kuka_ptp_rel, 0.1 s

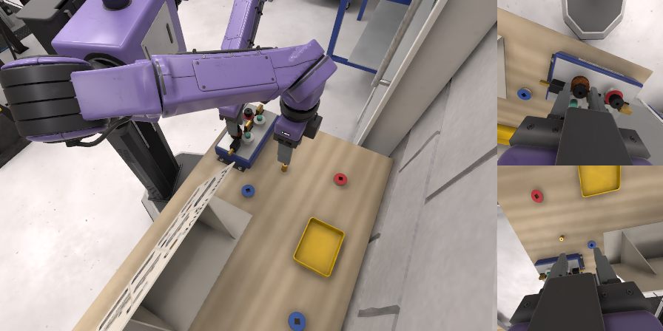R joints 151 40 32 99 -21 -93 80, 499 -272 1064, 0 0 -100, -36 -93 0, 51. L joints 109 0 75 101 81 86 60, 339 -106 919, 0 0 -100, 20 98 0, 36. Torso joints 721. Base. Camera 461 -618 1549, -9 51 -85, 99 13 -2

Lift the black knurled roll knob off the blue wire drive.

L: PTP_REL {A1 0.34, A2 -0.11, A3 -0.23, A4 -0.05, A5 0.43, A6 -0.30, A7 -12.00}
